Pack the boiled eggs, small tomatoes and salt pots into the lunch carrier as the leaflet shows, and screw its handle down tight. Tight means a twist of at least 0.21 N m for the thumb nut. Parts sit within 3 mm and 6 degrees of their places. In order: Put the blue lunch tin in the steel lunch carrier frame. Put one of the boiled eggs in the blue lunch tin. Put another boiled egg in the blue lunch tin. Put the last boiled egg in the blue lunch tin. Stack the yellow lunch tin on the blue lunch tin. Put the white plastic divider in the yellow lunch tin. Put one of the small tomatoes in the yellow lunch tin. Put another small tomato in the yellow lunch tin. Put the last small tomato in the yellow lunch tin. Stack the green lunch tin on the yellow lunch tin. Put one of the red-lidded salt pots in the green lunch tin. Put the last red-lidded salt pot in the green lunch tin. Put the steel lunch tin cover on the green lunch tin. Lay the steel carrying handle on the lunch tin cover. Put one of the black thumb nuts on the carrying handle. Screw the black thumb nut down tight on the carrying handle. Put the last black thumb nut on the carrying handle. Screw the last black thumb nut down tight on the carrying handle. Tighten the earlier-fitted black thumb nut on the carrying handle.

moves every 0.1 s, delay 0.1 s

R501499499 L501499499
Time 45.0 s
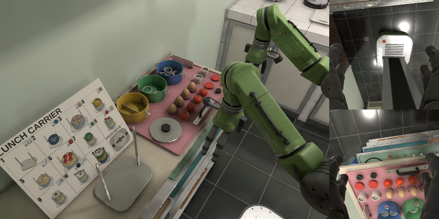C547 R583666447500600500434500424126t518426647i518574647m482574647r482426647e635631397 L542666366500600500566500575126t518574647i518426647m482426647r482574647e585629308

R501497499 L501497499
R501490499e500491500 L501490499e500491500
R501482499e500483500 L501482499e500483500
R501476500e500477500 L500476499e499478501
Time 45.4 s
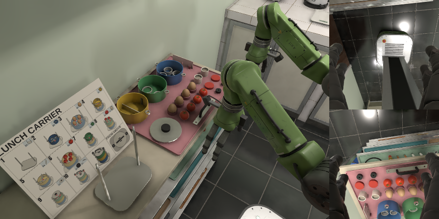C547 R583663447500600500435499424126t518426647i518574647m482574647r482426647e635629397 L542663366500600500566500575126t518574647i518426647m482426647r482574647e585627308

R501477499e500478500 L501478499e500478500
R500482499e500482500 L501482500e500482500
R500491499e500491500 Le500490500
L500497499
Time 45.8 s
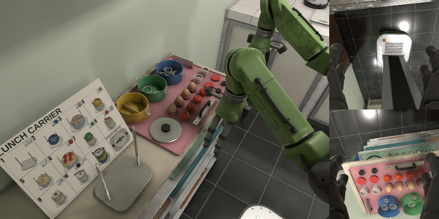C547 R583655447500600500434500424126t518426647i518574647m482574647r482426647e635620397 L542655366500600500566500575126t518574647i518426647m482426647r482574647e585618308

L500500499
hold
hold
hold
Lt500504498i500496498m500496498r500504498
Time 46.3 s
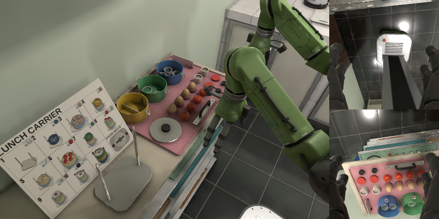C547 R583655447500600500434500424126t518426647i518574647m482574647r482426647e635620397 L542655366500600500566500575126t518574647i518426647m482426647r482574647e585618308

Lt500513492i500487493m500487493r500513493
Lt500521486i500478487m500478487r500522487
Lt500523483i500476484m500476484r500524484
Lt500516487
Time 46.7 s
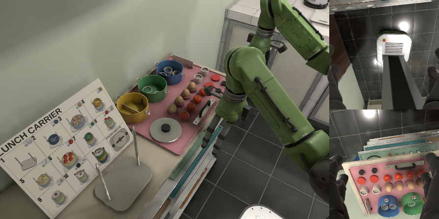C547 R583655447500600500434500424126t518426647i518574647m482574647r482426647e635620397 L542655366500600500566500575126t518590637i518411638m482411638r482589638e585618308

Lt500507493
Li500496497m500496497r500504497
hold
R502500500 L500499500t500498502i500503502m500503502r500497502
R511503506500503500500 L493498507500498500500t500493506i500510506m500510506r500490506
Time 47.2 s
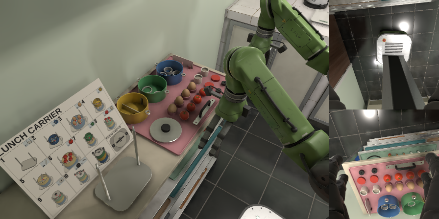C547 R583655447500600500434500424126t518426647i518574647m482574647r482426647e635620397 L542655366500600500566500575126t518601627i518398629m482398629r482602629e585618308

R521507514500507500500e508502500 L483496516500495500500t500488510i500513508m500513508r500487508
R532512522500510500500e511502500 L474493524500492500500t500489509i500512508m500512508r500488508
R539514528500513500500e511503502 L470490529501490501500t500497502i500503502m500503502r500497502
R543516531500514500500e511504503 L470490526501490501500t500490505i500515507m500515507r500485507
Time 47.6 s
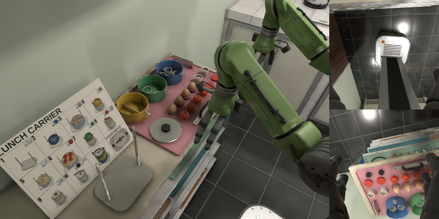C547 R590657452500600500428499430126t518426647i518574647m482574647r482426647e638620397 L535653372501600499561500579126t518590636i518409636m482409636r482591636e580616315

R544516531501514500500e509504505 L472490521501490501500t500497502i500503502m500503502r500497502
R542515528501513500500e508507506 L475490515501488501500t500494504i500512506m500512506r500488506e488497513
R540514525501513499500e504505504 L478490511501485501500t500504499i500496499m500496499r500504499e482495518
R534512521501511499500e503500504 L479490509500483500500t500501499e482495518
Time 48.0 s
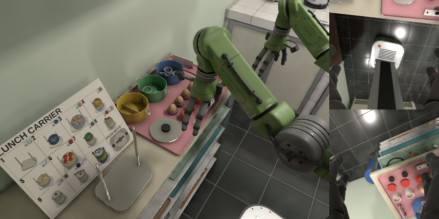C547 R607665465499600499416498446126t518426647i518574647m482574647r482426647e642623399 L523650382500600500548500588126t518585640i518417641m482417641r482583641e570613326

R527509518501509499500 L479489509500483500500t500502499
R519507513500507500500 L479490508500483501500
R513505508500505500500 L480491506501484501500i500499499m500499499r500501499
R507502504 L484492504501487501500
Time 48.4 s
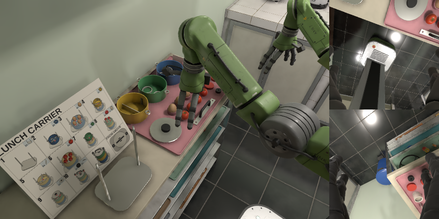C547 R619669473499600499409499458126t518426647i518574647m482574647r482426647e644623402 L515646386501600499525500597126t518586639i518414640m482414640r482586640e563611333

L488493501501488500500
Re500510501 L494495499500476500500
L498497498500459500500
L501499499500450501500
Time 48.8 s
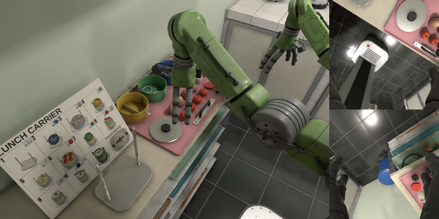C547 R621670475499600499409499459126t518426647i518574647m482574647r482426647e644624403 L509643387501600500501500600126t518586639i518414639m482414639r482586639e559608335

L501500499500447500500
L501500499500447500500
L500499499500447500500
L500500499500447500500
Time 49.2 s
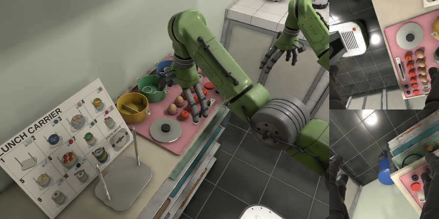C547 R621670474499600499409499459126t518426647i518574647m482574647r482426647e644624403 L509643387500600500433500574126t518586639i518414639m482414639r482586639e559608335

L500500499501447500500
L500500499500448500500
L501500499500448500500
L501500499500447500500
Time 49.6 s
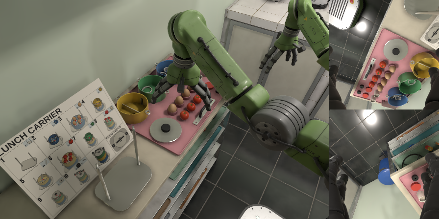C547 R621670475499600499409499459126t518426647i518574647m482574647r482426647e644624403 L509643388500600500400500508126t518586639i518414639m482414639r482586639e559609335

L500500499500449500500
L500499499500466500500
hold
hold
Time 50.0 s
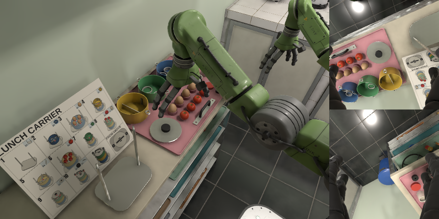C547 R621670475499600499409499459126t518426647i518574647m482574647r482426647e644624403 L509644388500600500417500445126t518586639i518414639m482414639r482586639e559609336

hold
hold
hold
R501499498 L501499497
hold
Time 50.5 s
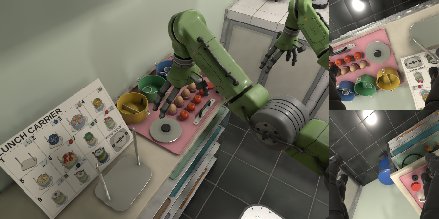C547 R621670474499600499409499459126t518426647i518574647m482574647r482426647e644624403 L509643388500600500418500443126t518586639i518414639m482414639r482586639e559609336

hold
hold
L501499499500479500500
L501499499500457500500
